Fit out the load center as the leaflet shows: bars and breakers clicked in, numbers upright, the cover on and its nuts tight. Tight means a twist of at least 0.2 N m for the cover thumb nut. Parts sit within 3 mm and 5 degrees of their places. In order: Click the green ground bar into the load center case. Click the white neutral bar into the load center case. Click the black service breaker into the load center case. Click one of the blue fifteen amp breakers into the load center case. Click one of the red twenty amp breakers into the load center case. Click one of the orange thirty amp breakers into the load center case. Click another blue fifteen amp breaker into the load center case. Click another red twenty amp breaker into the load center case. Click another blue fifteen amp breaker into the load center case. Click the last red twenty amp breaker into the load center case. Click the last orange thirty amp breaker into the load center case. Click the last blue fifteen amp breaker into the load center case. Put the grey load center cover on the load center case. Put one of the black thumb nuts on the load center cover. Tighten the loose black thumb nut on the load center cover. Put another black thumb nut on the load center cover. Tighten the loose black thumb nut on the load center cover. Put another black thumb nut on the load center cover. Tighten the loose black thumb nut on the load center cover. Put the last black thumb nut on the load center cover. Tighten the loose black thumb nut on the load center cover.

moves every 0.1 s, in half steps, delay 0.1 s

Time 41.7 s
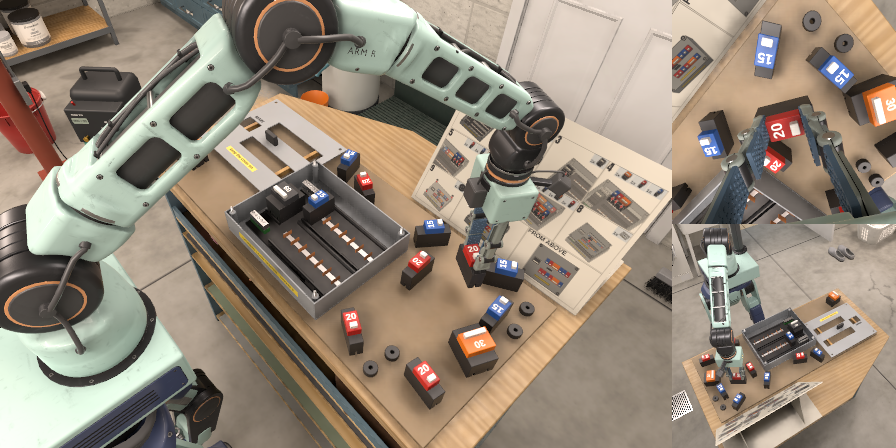C549 R561654376500600500513500401037e485546354

R426456546498532499500
R414484551497538501500
R408498554499540502500
R407500556499542502500
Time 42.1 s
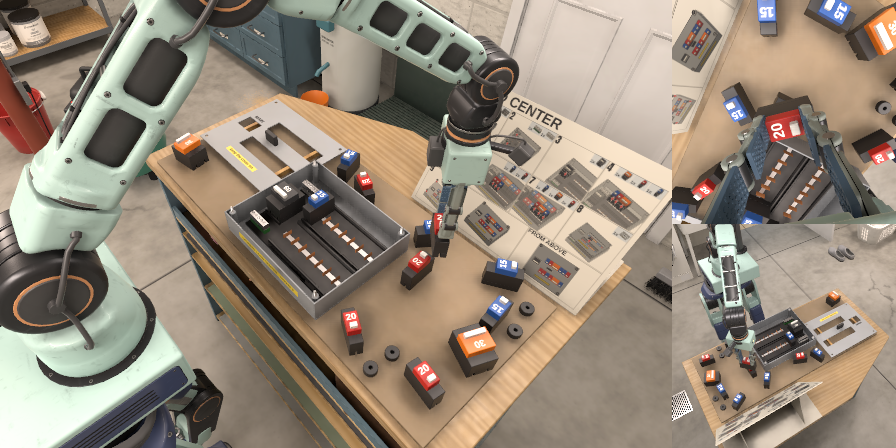C549 R546648385501600500489500401037e475538358

R405500555499542502500
R407500556500540500500
R408498554500540500500
R404498557499540502500
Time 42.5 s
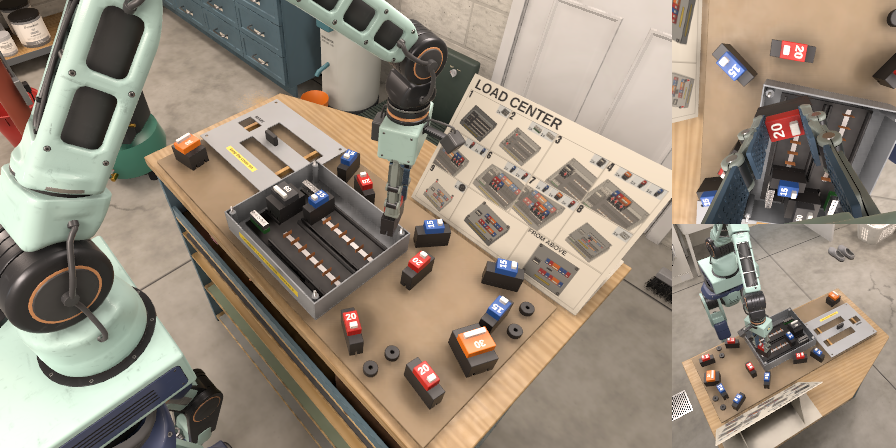C549 R523649399501600500455500410037e458530364

R407498556499540502500
R408500554500540500500
R414506551500536500500
R426514546500530500500
